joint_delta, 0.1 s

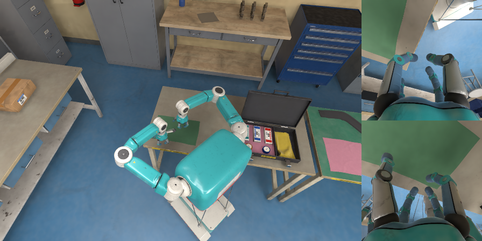R joints 87 43 -63 110 95 -98 -114, 405 -104 133, 1 0 -100, -95 -31 -1, 80, tips 0 -74 123, 20 0 123, 0 19 123, -20 0 123. L joints 100 45 -77 111 -78 85 -76, 392 92 136, 0 0 -100, -95 -31 0, 81, tips 0 22 123, 20 0 123, 0 -73 123, -21 0 124. Torso joints 356. Base. Camera -204 458 1360, 43 -39 -82, -66 -75 1

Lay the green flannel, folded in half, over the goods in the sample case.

R483513494423476505407499t500500500i501500501m500500500r500500500 L506410492418484496505499t500500500i500500500m500500500r500500500
